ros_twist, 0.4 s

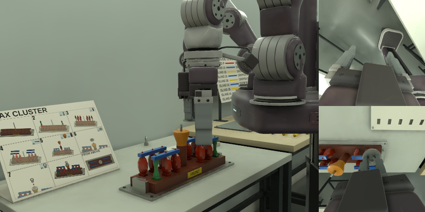R 295 -288 1015, 0 -1 -100, -41 -91 1, 23. L 240 409 1093, 1 -1 -100, 0 -100 1, 94. Base. Camera 238 1040 1222, 13 -98 -12, -99 -13 -3

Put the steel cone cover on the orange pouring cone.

right_twist: {linear: {x: 0.053, y: 0.208, z: 0.047}, angular: {x: 0.00, y: 0.00, z: 0.00}}
right_gripper: {position: 0.013}
left_twist: {linear: {x: 0.000, y: 0.000, z: 0.000}, angular: {x: 0.00, y: 0.00, z: 0.00}}
left_gripper: {position: 0.094}
cmd_vel: {linear: {x: 0.000, y: 0.000}, angular: {z: 0.000}}
